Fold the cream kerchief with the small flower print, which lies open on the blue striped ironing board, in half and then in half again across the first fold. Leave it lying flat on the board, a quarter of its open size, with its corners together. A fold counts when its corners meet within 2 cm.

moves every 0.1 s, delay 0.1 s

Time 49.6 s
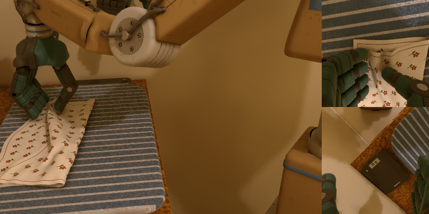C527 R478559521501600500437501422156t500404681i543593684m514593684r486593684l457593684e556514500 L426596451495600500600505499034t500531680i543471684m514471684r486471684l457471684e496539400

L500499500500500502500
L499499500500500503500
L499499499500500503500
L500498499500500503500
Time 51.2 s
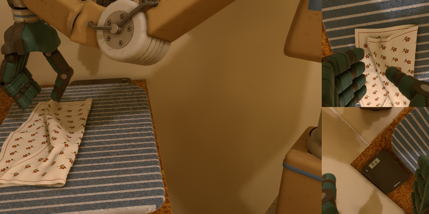C527 R478559521501600500437501422156t500404681i543593684m514593684r486593684l457593684e556514500 L428584441500600501600500499040t500534680i543469684m514469684r486469684l457469684e493538391

L506494489
hold
hold
hold
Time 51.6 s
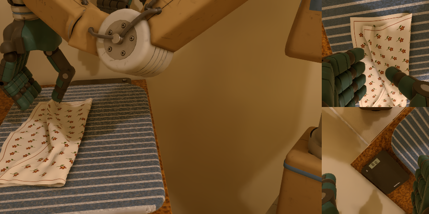C527 R478559521501600500437501422156t500404681i543593684m514593684r486593684l457593684e556514500 L429583439500600500600500499040t500534680i543469684m514469684r486469684l457469684e493538389

R504498499
hold
L503497498
hold
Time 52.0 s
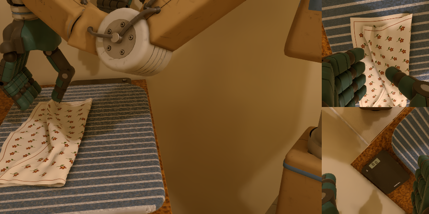C527 R478559521501600500437501422156t500404681i543593684m514593684r486593684l457593684e556514500 L429583439500600500600500499040t500534680i543469684m514469684r486469684l457469684e493538388

hold
L502498500
hold
hold
L503506498500493502500t500495500i500505500m500505500r500505500l500505500
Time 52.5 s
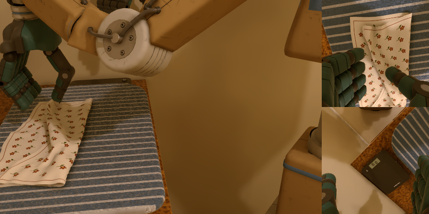C527 R478559521501600500437501422156t500404681i543593684m514593684r486593684l457593684e556514500 L429583439500600500600500499040t500534680i543469684m514469684r486469684l457469684e493538388

L503514498499487504500
L503518498499485504500t500495500i500505500m500505500r500505500l500505500
L503517499500486504500i500501500m500501500r500501500l500501500
L503516499t500492498i500503499m500503499r500503499l500503499
